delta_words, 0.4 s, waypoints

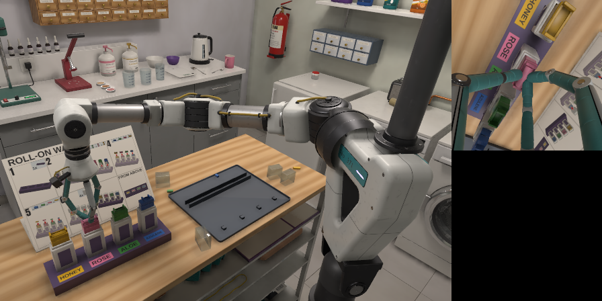R -351 644 714, -1 100 -1, -64 0 77, 4, tips 0 -13 199, 5 4 199, -4 4 199. Base. Camera 811, 3 49 87, 100 -6 0

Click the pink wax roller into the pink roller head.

R down 1 open 20t500495500i511505501m487506500 B500500500
